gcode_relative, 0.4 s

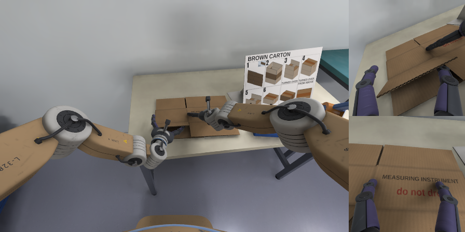R 627 -152 25, 73 3 -69, 7 -100 3, 126, tips 0 -76 146, 0 74 147. L 538 28 64, 91 -17 -39, -27 -94 -21, 126, tips 0 73 146, 0 -74 147. Base. Head 0 50. Camera 95 0 638, 64 0 -77, 0 -100 0

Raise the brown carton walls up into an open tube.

T1 G91 G1 X10.7 Y-0.2 Z22.1 A0.0 B-0.3 C-0.4 S126.1
T2 G91 G1 X-19.7 Y12.6 Z-19.6 A3.6 B-2.4 C5.5 S126.1
T2 M100 (thumb) 0.0 2.7 -0.9
